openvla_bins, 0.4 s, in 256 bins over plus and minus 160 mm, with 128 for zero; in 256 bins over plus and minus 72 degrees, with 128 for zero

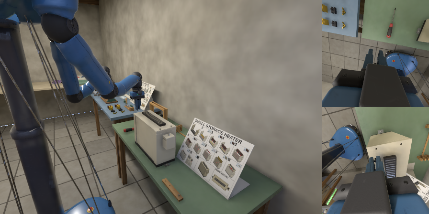R -169 5 1238, 0 95 32, 86 -16 49, 8. L -404 -95 1427, 12 82 56, 50 44 -75, 17. Base. Camera 708, 0 -95 -32

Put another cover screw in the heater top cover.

128 120 137 128 128 128 0 128 128 128 128 128 128 46 128 128 128
